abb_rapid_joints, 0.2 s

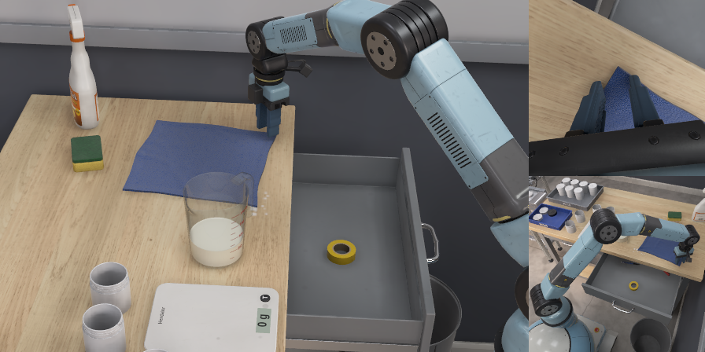R joints 38 45 -15 75 12 61 -91, 691 -576 928, 0 0 -100, -58 81 0, 32. Camera 634 1135 1990, 3 -82 -57, -100 -5 2
MoveAbsJ [38.4,44.6,-15.3,75.4,12.0,61.4,-90.8], vmax, fine, tool0;
g_MoveTo 31.8;

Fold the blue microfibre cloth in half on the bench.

MoveAbsJ [38.3,44.2,-15.3,76.7,12.0,60.6,-90.9], vmax, fine, tool0;
